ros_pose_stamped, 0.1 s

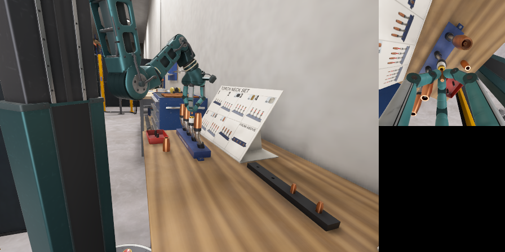R 191 324 174, 0 0 -100, -78 -63 0, 7, tips 0 -11 152, 11 6 152, -10 6 152. Base. Camera 415 -341 283, -32 91 -26, 94 34 4
pose: {position: {x: 0.1913, y: 0.3242, z: 0.1743}, orientation: {x: 0.902, y: -0.431, z: 0.001, w: 0.001}}
gripper: {position: 0.0067}
thumb: {thumb_x: 0.0000, thumb_y: -0.0107, thumb_z: 0.1521}
index: {index_x: 0.0108, index_y: 0.0062, index_z: 0.1519}
middle: {middle_x: -0.0102, middle_y: 0.0059, middle_z: 0.1525}
base: {forward: 0.0000, left: 0.0000, turn_left: 0.000}

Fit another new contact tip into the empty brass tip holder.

pose: {position: {x: 0.1915, y: 0.3248, z: 0.1728}, orientation: {x: 0.902, y: -0.431, z: -0.001, w: 0.000}}
gripper: {position: 0.0000}
thumb: {thumb_x: 0.0000, thumb_y: -0.0025, thumb_z: 0.1480}
index: {index_x: 0.0006, index_y: 0.0001, index_z: 0.1458}
middle: {middle_x: 0.0019, middle_y: -0.0012, middle_z: 0.1454}
